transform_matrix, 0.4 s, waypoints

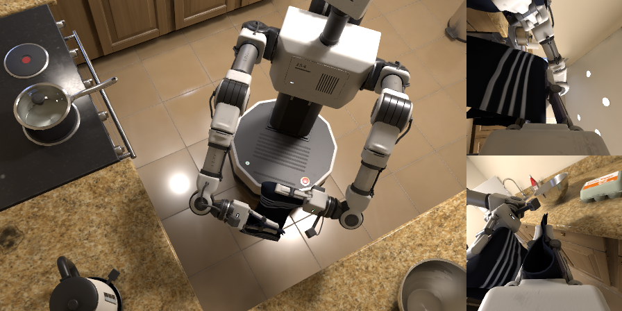R 717 -8 1077, 1 100 -9, 88 -5 -47, 2. L 614 -21 1113, 0 -100 8, 2 8 100, 2. Camera 1111 -108 2317, -42 -6 -91, -29 95 8
right matrix: 0.472 0.882 0.006 0.717 0.074 -0.047 0.996 -0.008 0.879 -0.470 -0.088 1.077; gripper: 0.002
left matrix: 1.000 0.015 0.001 0.614 -0.001 0.081 -0.997 -0.021 -0.015 0.997 0.081 1.113; gripper: 0.002

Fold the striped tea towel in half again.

right matrix: 0.106 0.994 0.000 0.713 0.081 -0.009 0.997 -0.005 0.991 -0.106 -0.082 1.115; gripper: 0.000
left matrix: 1.000 -0.001 0.000 0.619 0.001 0.085 -0.996 -0.021 0.001 0.996 0.085 1.091; gripper: 0.001
